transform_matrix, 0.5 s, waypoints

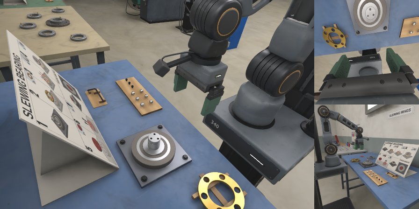R 348 -36 206, 0 -1 -100, 0 -100 1, 94. Base. Camera 652 214 482, -47 -61 -63, -83 55 8
matrix: 1.000 -0.001 -0.001 0.348 -0.001 -1.000 -0.007 -0.036 -0.001 0.007 -1.000 0.206; gripper: 0.094
base: 0.000 0.000 0.000

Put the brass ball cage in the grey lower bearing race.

matrix: 0.999 0.035 -0.012 0.352 0.035 -0.999 -0.014 0.078 -0.012 0.013 -1.000 0.138
